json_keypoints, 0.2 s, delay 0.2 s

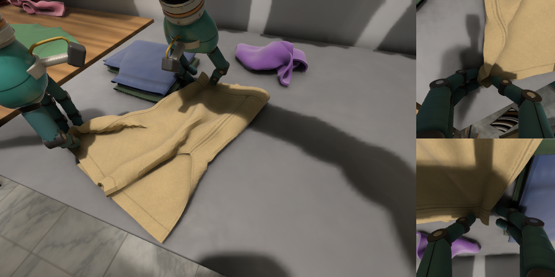R 500 157 807, 37 0 -93, 2 100 0, 34, tips 0 -26 146, 12 25 147, -12 26 146. L 276 306 798, 0 0 -100, -65 -76 0, 20, tips 0 18 143, 12 -20 145, -12 -19 145. Base. Head 20 52. Camera 179 26 1025, 58 21 -79, 34 -94 0
{"right": {"points": [454.7, 157.0, 918.0, 499.1, 129.5, 806.6, 500.1, 183.8, 806.9], "thumb": [0.0, -26.0, 145.8], "index": [11.5, 25.3, 146.5], "middle": [-11.5, 25.6, 146.3]}, "left": {"points": [275.5, 305.7, 918.2, 262.6, 290.6, 798.2, 288.4, 320.9, 798.2], "thumb": [0.0, 17.6, 142.8], "index": [11.5, -19.8, 145.0], "middle": [-11.5, -18.8, 145.0]}, "base": [0.0, 0.0, 0.000], "head": [0.349, 0.907]}

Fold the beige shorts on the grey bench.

{"right": {"points": [454.8, 156.9, 917.9, 499.3, 129.3, 806.5, 500.3, 183.8, 806.7], "thumb": [0.0, -25.9, 145.9], "index": [11.5, 25.6, 146.0], "middle": [-11.5, 25.8, 146.2]}, "left": {"points": [275.7, 305.6, 915.5, 261.8, 289.3, 795.5, 289.5, 321.9, 795.5], "thumb": [0.0, 21.0, 145.0], "index": [11.5, -20.0, 146.2], "middle": [-11.5, -18.5, 146.0]}, "base": [-0.1, 0.0, 0.000], "head": [0.347, 0.907]}
